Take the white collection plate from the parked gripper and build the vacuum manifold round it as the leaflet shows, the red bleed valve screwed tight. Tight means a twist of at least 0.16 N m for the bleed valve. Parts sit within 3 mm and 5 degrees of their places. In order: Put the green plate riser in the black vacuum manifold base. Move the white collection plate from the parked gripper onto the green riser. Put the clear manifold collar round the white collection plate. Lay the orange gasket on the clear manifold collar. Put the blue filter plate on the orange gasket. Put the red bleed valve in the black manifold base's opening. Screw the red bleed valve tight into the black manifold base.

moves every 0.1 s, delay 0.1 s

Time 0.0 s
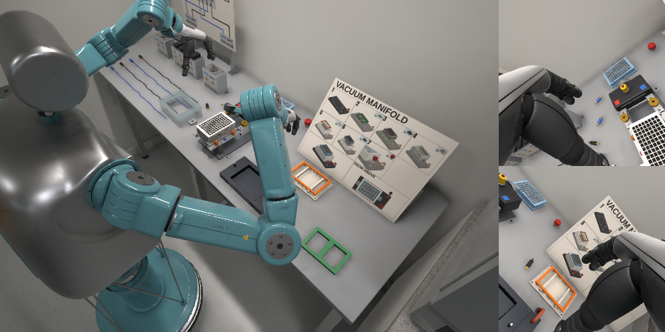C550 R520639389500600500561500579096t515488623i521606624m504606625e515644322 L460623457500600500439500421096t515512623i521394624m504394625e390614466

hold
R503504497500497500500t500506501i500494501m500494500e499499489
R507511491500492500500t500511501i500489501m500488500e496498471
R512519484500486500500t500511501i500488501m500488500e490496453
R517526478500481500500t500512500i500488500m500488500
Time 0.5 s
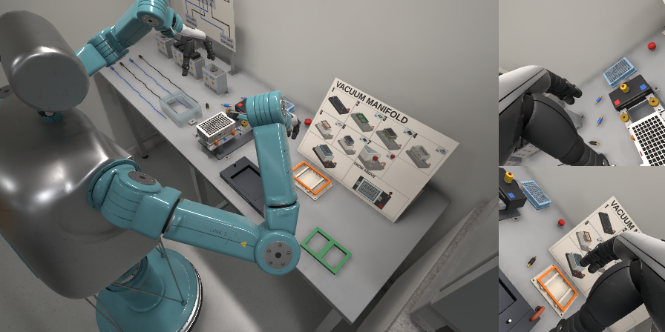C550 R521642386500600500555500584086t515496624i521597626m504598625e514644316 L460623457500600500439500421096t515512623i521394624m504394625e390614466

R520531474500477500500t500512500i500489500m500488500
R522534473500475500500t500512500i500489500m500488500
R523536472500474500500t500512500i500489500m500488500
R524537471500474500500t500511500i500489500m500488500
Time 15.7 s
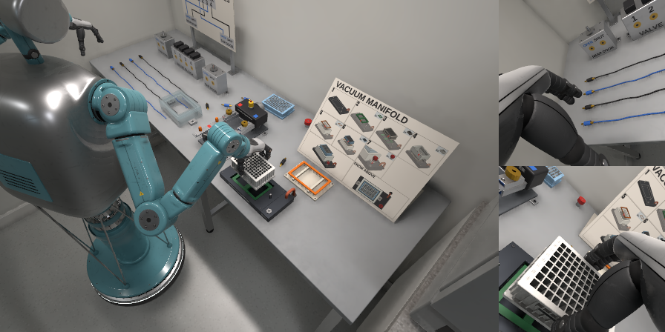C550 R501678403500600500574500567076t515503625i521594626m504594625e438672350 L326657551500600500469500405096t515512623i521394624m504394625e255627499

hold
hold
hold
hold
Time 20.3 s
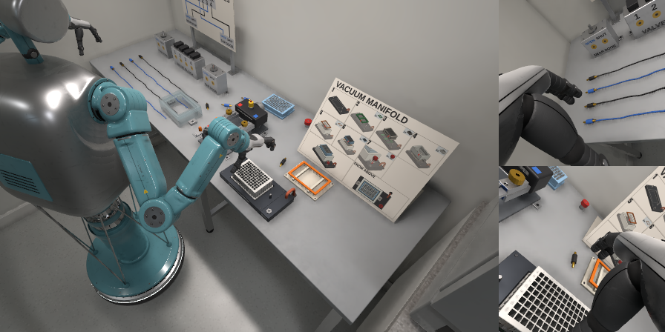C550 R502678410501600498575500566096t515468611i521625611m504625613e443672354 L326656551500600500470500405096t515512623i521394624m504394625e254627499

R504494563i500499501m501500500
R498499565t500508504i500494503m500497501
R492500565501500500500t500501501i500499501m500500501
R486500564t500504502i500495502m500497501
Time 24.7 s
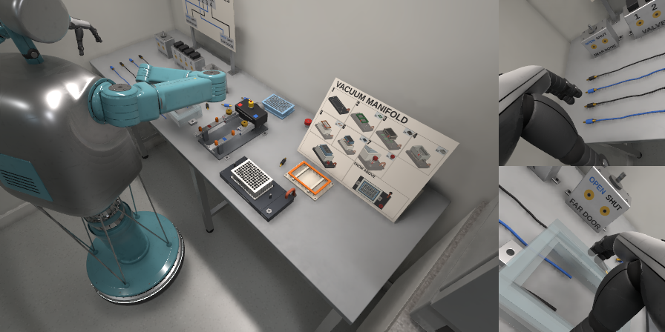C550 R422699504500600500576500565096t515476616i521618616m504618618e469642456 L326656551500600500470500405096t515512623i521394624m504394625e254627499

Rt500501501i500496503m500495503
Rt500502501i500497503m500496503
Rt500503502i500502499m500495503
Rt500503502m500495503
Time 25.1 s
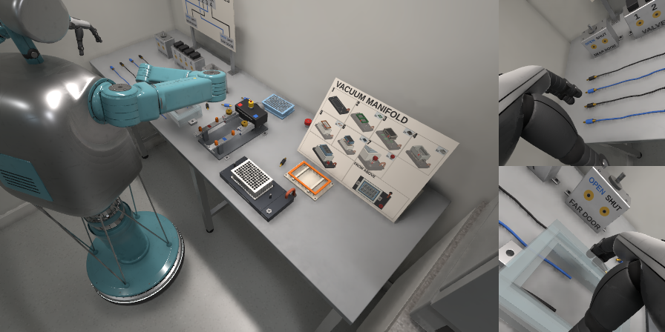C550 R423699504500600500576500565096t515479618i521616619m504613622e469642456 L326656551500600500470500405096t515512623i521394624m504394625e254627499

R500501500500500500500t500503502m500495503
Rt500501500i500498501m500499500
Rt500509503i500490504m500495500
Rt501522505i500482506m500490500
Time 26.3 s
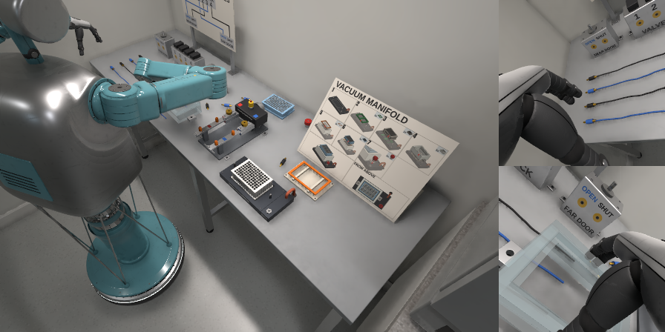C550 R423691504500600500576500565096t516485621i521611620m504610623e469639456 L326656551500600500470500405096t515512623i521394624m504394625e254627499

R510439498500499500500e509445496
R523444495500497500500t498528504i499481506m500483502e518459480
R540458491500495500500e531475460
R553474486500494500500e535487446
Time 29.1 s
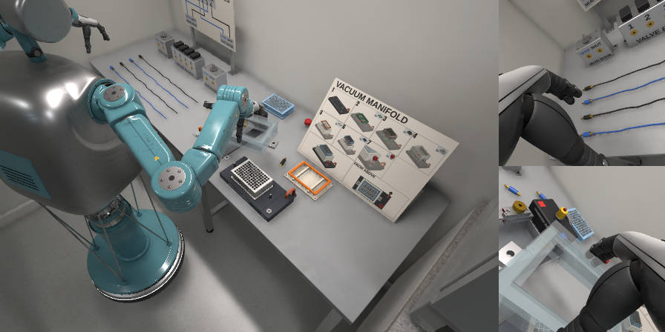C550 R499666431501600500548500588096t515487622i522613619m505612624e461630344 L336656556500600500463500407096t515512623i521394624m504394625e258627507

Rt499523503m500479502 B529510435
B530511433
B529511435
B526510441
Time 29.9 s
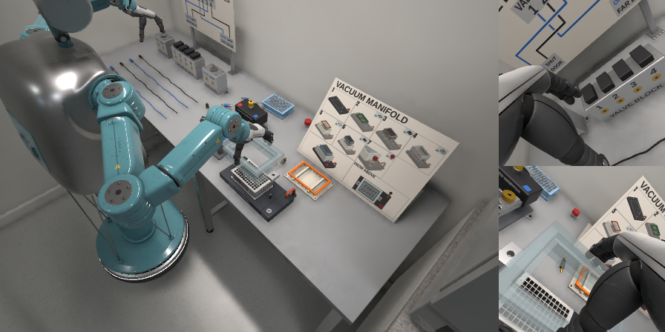C550 R502666404500600500574500567096t515487622i521613619m505612623e437630334 L389656576500600500435500424096t515512623i521394624m504394625e301627556

hold
hold
hold
hold
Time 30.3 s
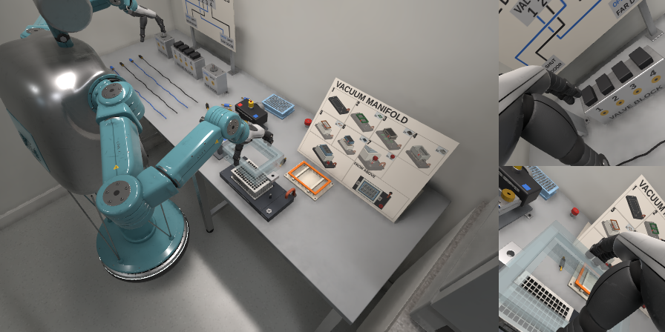C550 R501666404500600500574500567096t515487622i521613619m505612623e436630334 L389656576500600500435500424096t515512623i521394624m504394625e302627557

Rt499522503i498477506m500478502
hold
hold
R499505500
R499512500
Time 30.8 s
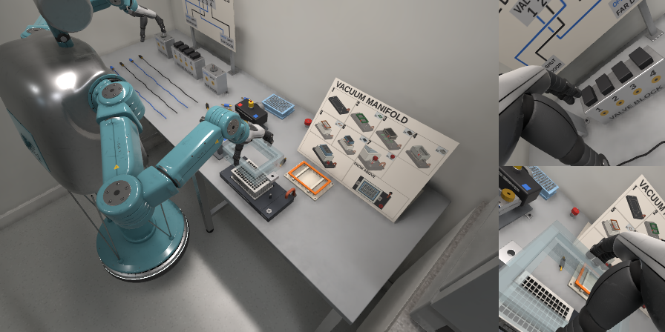C550 R501666404500600500574500567096t516486622i520613619m504612624e436630334 L389656576500600500435500424096t515512623i521394624m504394625e302627557

R499522500
R499529500t497521502i500477506
R499526500e498504500
R499518500e498506500
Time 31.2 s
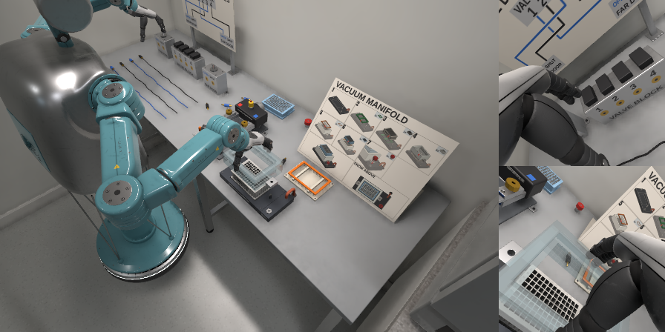C550 R501675404500600500575500567096t516486622i520613619m504612624e435630334 L389656576500600500435500424096t515512623i521394624m504394625e302627557

R500509500
hold
hold
hold
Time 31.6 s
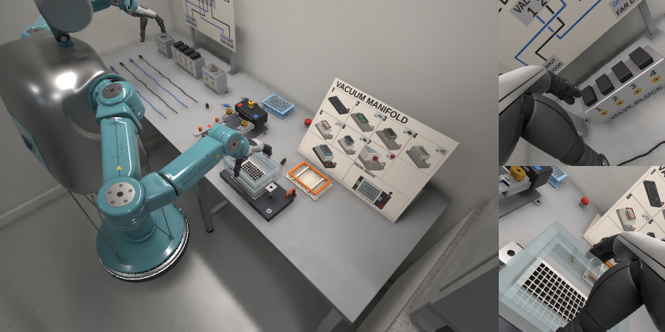C550 R501681404500600500575500567096t516487622i521613619m504612623e435631334 L389656576500600500435500424096t515512623i521394624m504394625e302627557

Rt496520502m501478502
R499500499501499501500
R499502498503498502500
R499504498
R500504500
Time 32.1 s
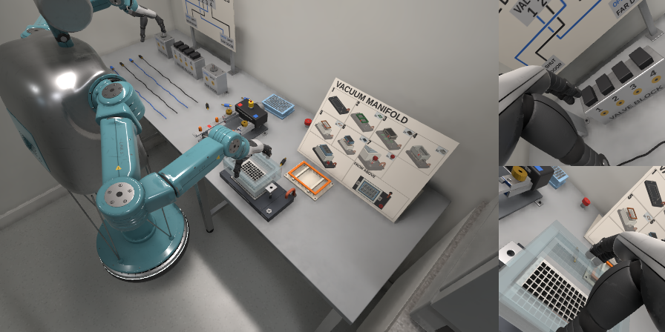C550 R501682404499600502574500568096t516487622i521613619m505612623e434631334 L389656576500600500435500424096t515512623i521394624m504394625e302627557

R500504500
R499505500
R499505500
R500504500
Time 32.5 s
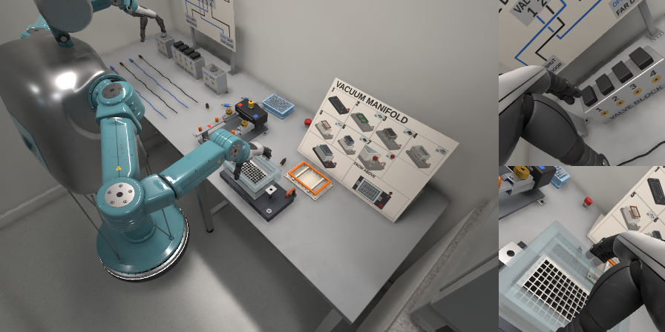C550 R501684404499600503573499568096t515487622i521613619m505612623e434632334 L389656576500600500435500424096t515512623i521394624m504394625e302627557

R500504500
R500504500
R500504500
R500505500t496519502i499476506m501477502
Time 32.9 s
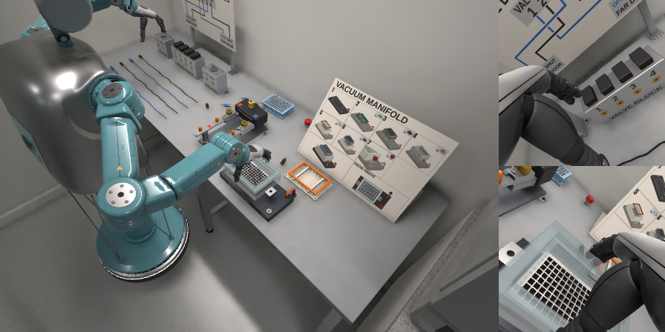C550 R501686404499600503573499568096t515487622i521613619m505612623e434632334 L389656576500600500435500424096t515512623i521394624m504394625e302627557

R500505500
R500504500
R500504501
R500505501
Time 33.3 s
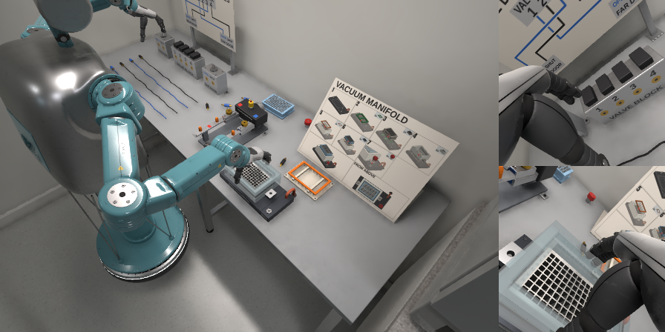C550 R501689403499600502573499568096t516487622i521613619m505612624e434632334 L389656576500600500435500424096t515512623i521394624m504394625e302627557

R500505500e500505501
R500504500
R500504500
hold
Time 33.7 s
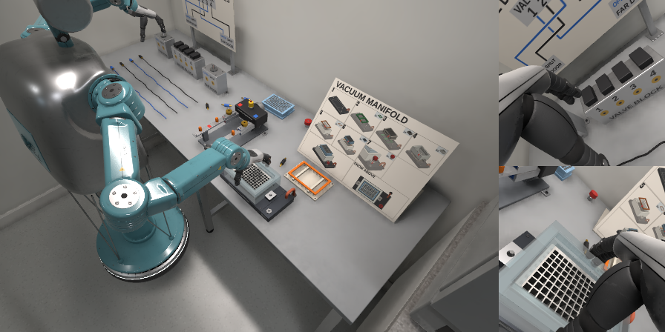C550 R501692403499600502573499568096t515486622i521613619m505612624e435633334 L389656576500600500435500424096t515512623i521394624m504394625e302627557

R500500500
R500499500500499500500
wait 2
R500501501500500500500t497512502i500486505m500486503
Rt499502500i500498501m500498500
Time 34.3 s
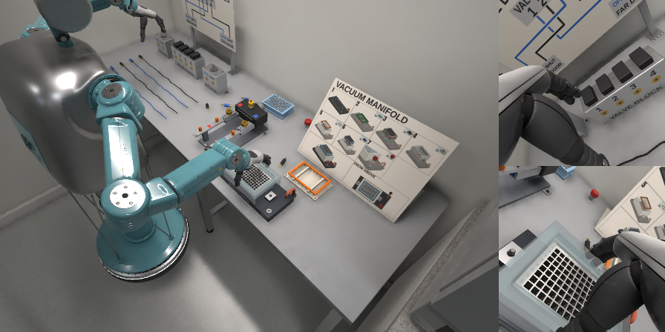C550 R501692403499600502573500568096t516486622i521613619m505612624e435633334 L389656576500600500435500424096t515512623i521394624m504394625e302627557

Rt500499500i500501500m500501500
Rt500499499i500501499m500501499
R500500500t500499499i500501499m500502499
Rt500499499i500502498m500502498
Rt500494497i500508494m500508493
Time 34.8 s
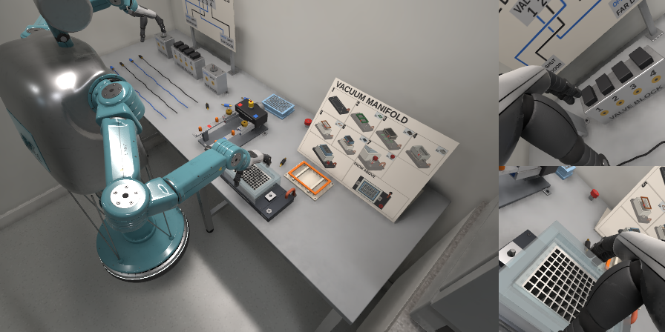C550 R501692404499600502573499568096t516483620i521616618m505614623e435633334 L389656576500600500435500424096t515512623i521394624m504394625e302627557

Rt500488492i500509493m500508493
Rt502490494i500506496m500506495
Rt498495497i500501500
Rt499499500i500497503
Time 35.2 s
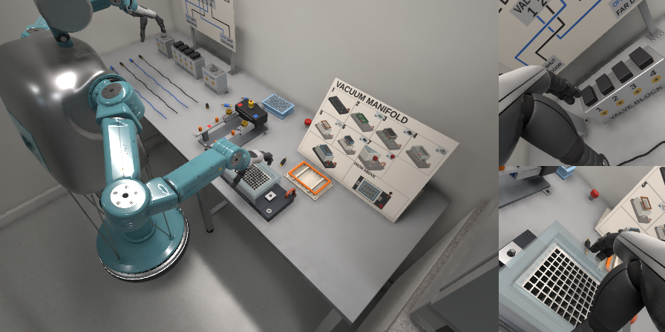C550 R501692404498600502573500568096t517473614i521624612m504622616e435633334 L389656576500600500435500424096t515512623i521394624m504394625e302627557

Rt499500500m500499500
hold
hold
R501496500
R504486500
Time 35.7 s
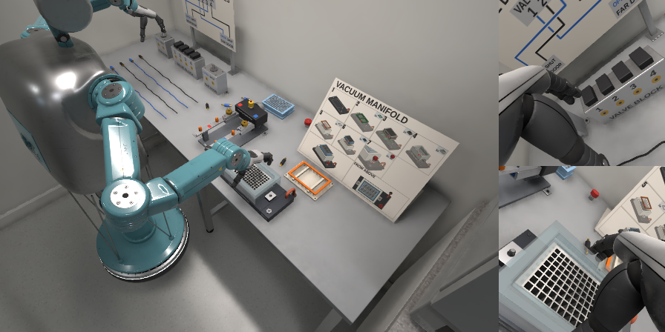C550 R501692404498600502573500568096t515473614i521621615m504621616e435633334 L389656576500600500435500424096t515512623i521394624m504394625e302627557

R509480500t500503502i500495504m500496503
R518481500t500509506i500489507m500490507
R525486499t500511507i500487509m500488508
R529491499499501500500i500486507m500488507e522500508
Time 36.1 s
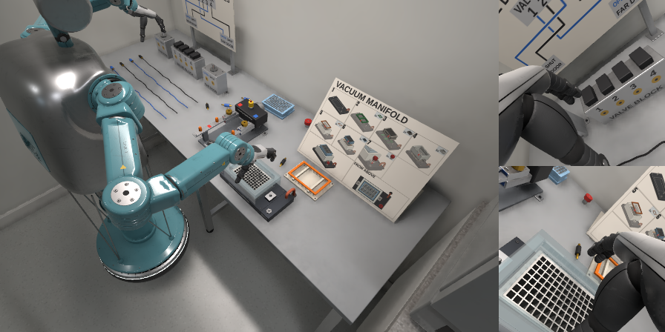C550 R505686404498600502573500568096t515475616i521617618m505618619e438631335 L389656576500600500435500424096t515512623i521394624m504394625e302627557

R530494499t500506503i500488505m500488504
R530495499t500507503i500489503m500488502
R530495499500500499500t500511503i500491501m500488500
R530495499t500513503i500489500m500489500
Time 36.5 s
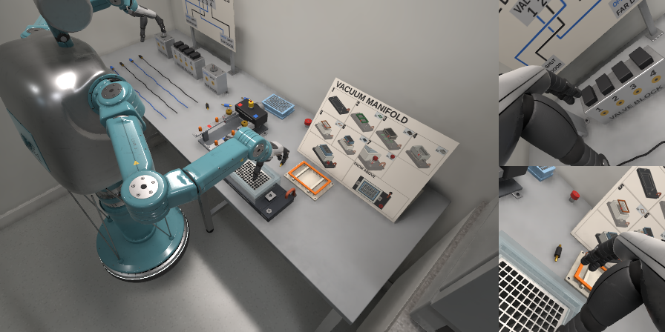C550 R517683403498600502574500568096t515485622i521601625m505602626e447631338 L389656576500600500435500424096t515512623i521394624m504394625e302627557

R530495500499501499500t500510501i500490500m500489500
R530496500499501499500t500509500i500489500m499488500
R530497500t500510500i500489500m499488500
R531498499t500511500i500490500m500488500
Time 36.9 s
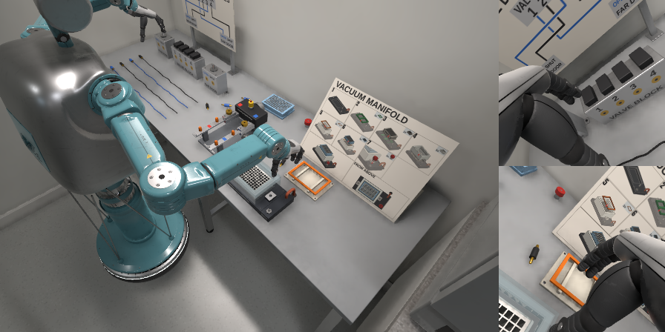C550 R530681403499600501574500567073t515499625i521588626m504588626e456629343 L389656576500600500435500424096t515512623i521394624m504394625e302627557

R529502499499500499500t500511500i500489500m500488500
R524512500t500510500i500488500m500488500
R517521500t500510500i500489500m500493500
R509527499t500510500m500494500
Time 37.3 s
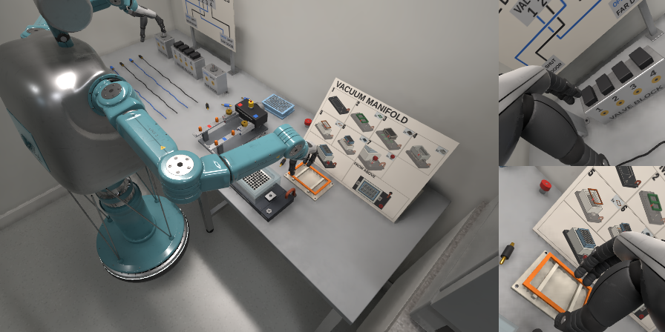C550 R542682403499600500574500567046t515512625i521574626m504573626e464627349 L389656576500600500435500424096t515512623i521394624m504394625e302627557

R503528499t500511500
R501526500t500501499i500497499m500498499e502504504
R501519500t501510498i500492498m500495499e502504503
R500510500t500503500i500500499m500499500
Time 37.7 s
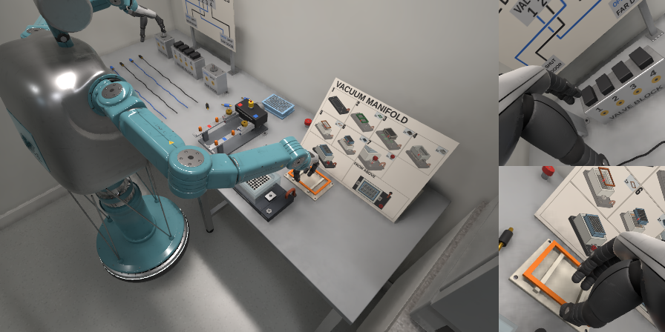C550 R544694403499600500574500567029t515523625i521566626m504567625e467627352 L389656576500600500435500424096t515512623i521394624m504394625e302627557

Rt500506499i500498499m500499499
Rt499498501i500504501m500502501
Rt500501500i500501501m501500500
Rt501508498i500496499m500497499
R500506500t500501500i500501500m500501500
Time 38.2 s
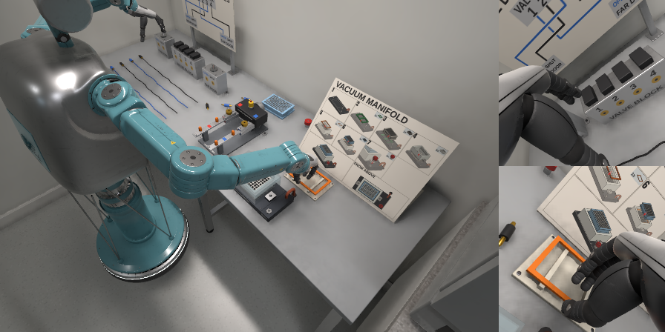C550 R544696403500600500574500567024t515526624i521565625m504566625e468627352 L389656576500600500435500424096t515512623i521394624m504394625e302627557

R500513500i500500501m500499501
R501516500i500503501m500502501
R501515500t500503500i500498500m500499500
R500509500t500503501m500497500
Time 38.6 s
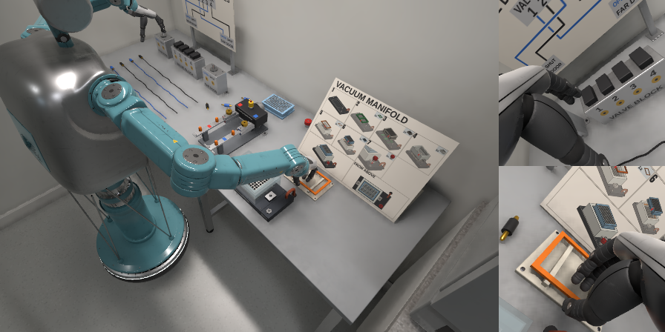C550 R545700403500600500574500567022t515528624i521565626m504565626e469627354 L389656576500600500435500424096t515512623i521394624m504394625e302627557

Rt500503499i500497499m500498499
Rt499500500i500499500m500499500
Rt500502500i500499500m500499500
R500501500t500507499i500497500m500498500
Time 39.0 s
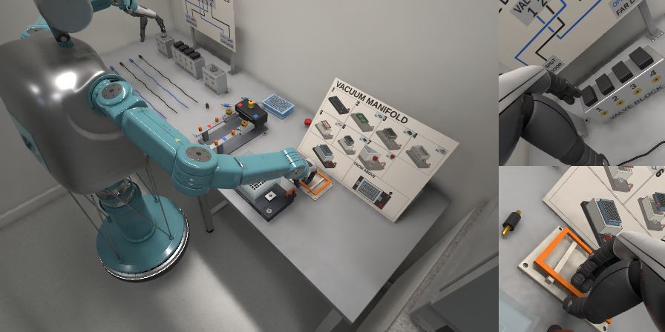C550 R545703403500600500574500567016t515531624i521562625m504563625e470627354 L389656576500600500435500424096t515512623i521394624m504394625e302627557

Rt500502500i500498500m500497500
Rt500503500i500496500m500495500
Rt500502501
Ri500496500m500495500
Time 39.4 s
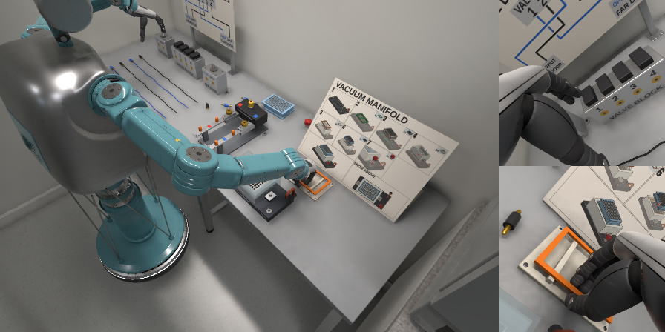C550 R545703403500600500574500567010t515534624i521560625m504560625e470627355 L389656576500600500435500424096t515512623i521394624m504394625e302627557

Rt500503500i500496500m500495500
Rt500505500i500496500m500495500
Rt499500500m500501500
Rt500506498i500498499m500499499
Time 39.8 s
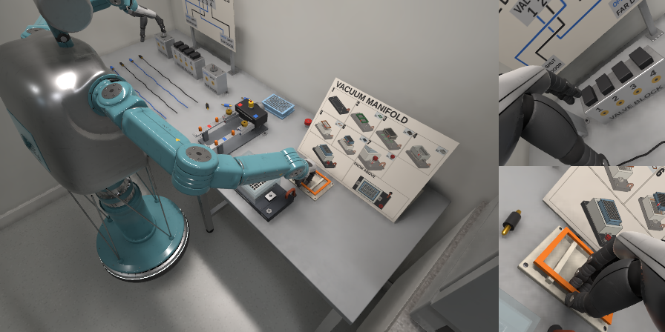C550 R545703403500600500574500567004t515536625i521556625m504555626e470627355 L389656576500600500435500424096t515512623i521394624m504394625e302627557

Rt501512495i500494497m500496497
Rt502517493i499492496m500494497
Rt501515494i499491496
Rt501514495
R500496500
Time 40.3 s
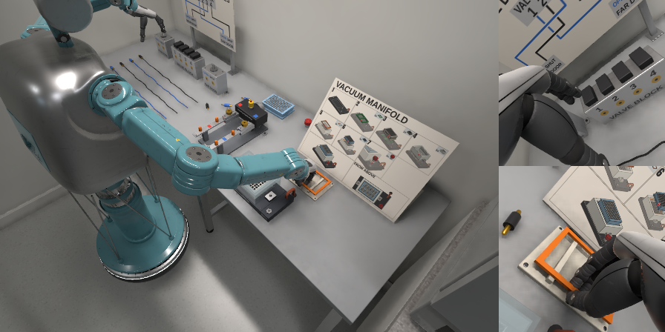C550 R545703403500600500574500567002t515539624i521555625m504556625e470627355 L389656576500600500435500424096t515512623i521394624m504394625e302627557

R499488500
R497477500
R492466500499500501500
R482460499498500502500
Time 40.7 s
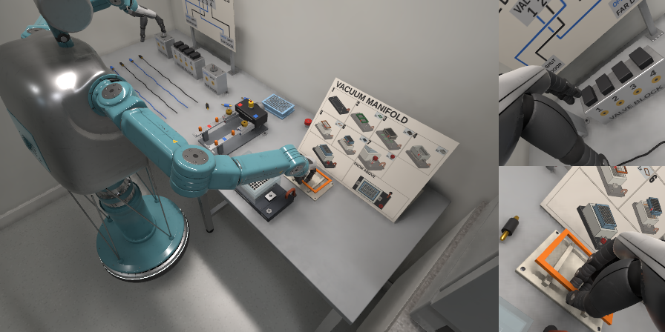C550 R544698403500600500574500567002t515538624i521555625m504555625e468627353 L389656576500600500435500424096t515512623i521394624m504394625e302627557

R468460498497500503500
R456466497496500504500e471505478
R447476496496500505500e468506480
R442486495495500506500e468503481
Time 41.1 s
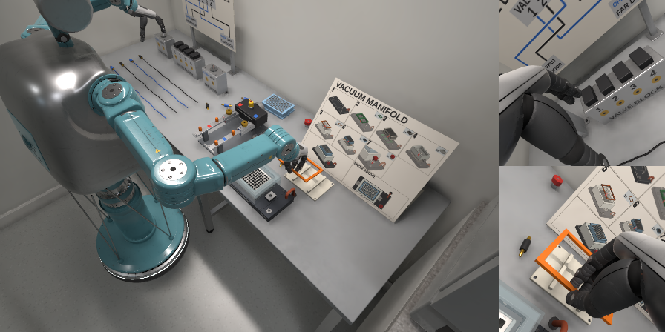C550 R532682402496600496574505567002t515538624i521555625m504555625e458628345 L389656576500600500435500424096t515512623i521394624m504394625e302627557

R440494495495500507500e468501483
R443498496495500507500e469501485
R449502496496499506500e474502490
R460505497497499505500
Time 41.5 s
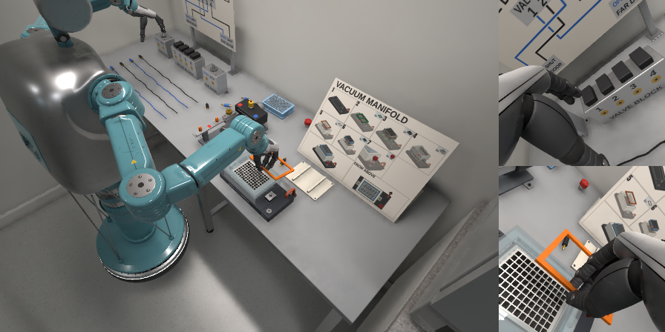C550 R507678399489599489574516566002t515538624i521555625m504555625e445629337 L389656576500600500435500424096t515512623i521394624m504394625e302628557

R472507498498500504500
R483508499
R493505500499500502500
hold
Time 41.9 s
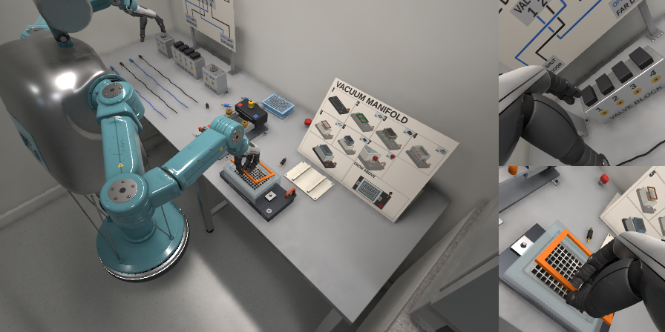C550 R494680398484598485573521565002t515538624i521555625m504555625e437629334 L389656576500600500435500424096t515512623i521394624m504394625e302627557

hold
hold
R500502500502498499500
R500504499505497498500
